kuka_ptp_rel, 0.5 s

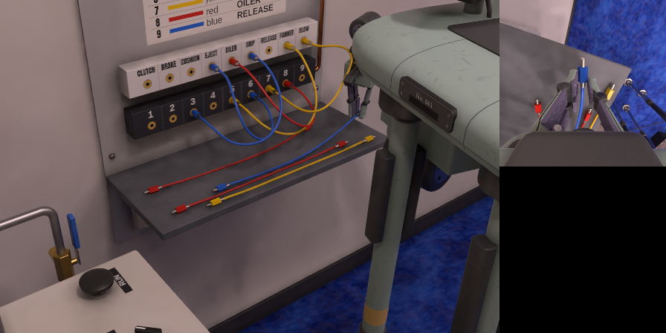R joints 68 95 -84 100 93 -93 89, 729 -165 860, 6 -4 -100, -84 -54 -3, 14. Torso joints 613. Base. Camera -605 657 1637, 80 -30 -53, -35 -94 -1

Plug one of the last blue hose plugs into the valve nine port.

PTP_REL {A1 0.33, A2 -1.95, A3 2.91, A4 -3.11, A5 1.44, A6 2.65, A7 -22.50}
GRIP(0.0)
